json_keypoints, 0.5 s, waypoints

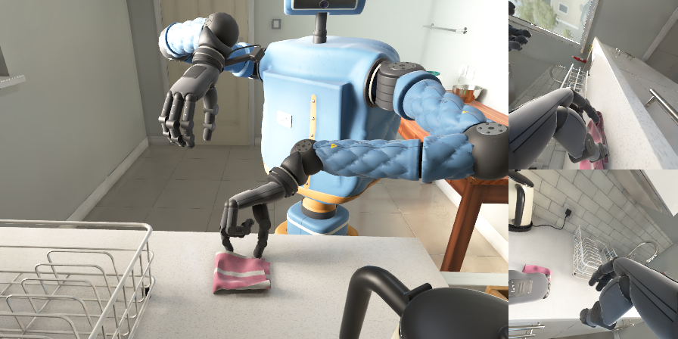R 553 100 1120, 10 6 -99, 95 30 12, 45, tips 17 16 124, 26 77 125, 6 78 125, -15 78 121. L 562 228 934, 49 30 -82, -77 59 -24, 27, tips 15 -10 123, 25 -63 124, 6 -44 75, -13 -40 67. Camera 889 635 1346, -60 -67 -43, -74 67 -1
{"right": {"points": [541.1, 92.5, 1239.0, 522.8, 90.2, 1116.1, 583.9, 109.8, 1123.6], "thumb": [17.0, 16.2, 123.5], "index": [26.3, 77.2, 124.9], "middle": [5.6, 77.5, 124.6], "ring": [-15.3, 77.7, 121.2]}, "left": {"points": [503.7, 192.6, 1032.2, 544.4, 242.2, 928.1, 580.4, 214.7, 939.6], "thumb": [14.7, -10.0, 123.3], "index": [24.9, -62.7, 124.4], "middle": [5.6, -43.8, 75.1], "ring": [-13.1, -40.3, 67.0]}}

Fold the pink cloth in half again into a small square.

{"right": {"points": [541.6, 92.6, 1239.2, 522.8, 90.2, 1116.3, 584.9, 110.1, 1123.9], "thumb": [17.0, 15.4, 123.6], "index": [26.0, 77.9, 124.9], "middle": [5.6, 77.5, 124.3], "ring": [-14.9, 77.9, 121.2]}, "left": {"points": [521.5, 184.3, 1024.2, 546.2, 243.6, 920.1, 585.8, 218.1, 925.8], "thumb": [19.4, -9.8, 123.8], "index": [24.6, -62.6, 124.4], "middle": [5.6, -43.8, 75.2], "ring": [-13.2, -40.3, 67.1]}}
